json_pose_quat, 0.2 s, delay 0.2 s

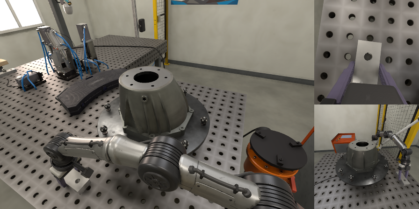R 442 552 19, 24 24 -94, 71 -71 0, 50. Camera 50 322 568, 77 -23 -60, -31 -95 -4
{"arm": {"position": [0.442, 0.552, 0.019], "rotation": [0.067, -0.910, -0.376, -0.161], "gripper": 0.050}}

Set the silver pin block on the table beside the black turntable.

{"arm": {"position": [0.442, 0.552, 0.017], "rotation": [0.068, -0.908, -0.380, -0.162], "gripper": 0.080}}
